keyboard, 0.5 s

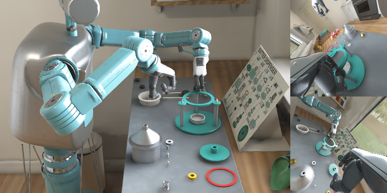R 39 592 1181, 0 100 0, 78 0 62, 13, tips 17 27 106, 17 67 108, 6 43 74. L 197 738 1528, -1 100 1, 3 -1 100, 9, tips 18 -29 106, 18 -63 108, 7 -43 67. Base. Camera 865, -1 45 89, 100 3 0

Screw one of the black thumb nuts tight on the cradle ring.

R> x1 L> a2 s2 e28 x9 thumb -1 0 0 middle 0 -1 -3
